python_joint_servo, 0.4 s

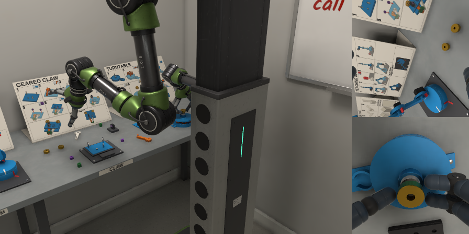R joints -5 -7 103 -40 -102 -83, 409 -265 63, 1 -1 -100, 13 99 0, 30, tips 0 -24 129, 12 23 131, -12 23 131. L joints 19 -16 133 1 -100 -4, 464 341 232, 80 21 -56, -54 -14 -83, 126, tips 0 75 145, 12 -74 147, -12 -74 147. Torso joints 686. Base. Camera -733 751 692, 70 -59 -39, -65 -76 -1
right.servo_j([-0.082, -0.124, 1.790, -0.703, -1.773, -1.457])
right.gripper.move(0.030)
right.move_thumb(0.000, -0.024, 0.129)
right.move_index(0.012, 0.023, 0.131)
right.move_middle(-0.012, 0.023, 0.131)
left.servo_j([0.331, -0.281, 2.313, 0.020, -1.751, -0.067])
left.gripper.move(0.126)
left.move_thumb(0.000, 0.075, 0.145)
left.move_index(0.012, -0.074, 0.147)
left.move_middle(-0.012, -0.074, 0.147)
torso.move(0.686)
base.move(0.000, 0.000, 0.000)

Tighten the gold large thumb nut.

right.servo_j([-0.075, -0.223, 1.881, -0.674, -1.437, -1.835])
right.move_index(0.012, 0.022, 0.131)
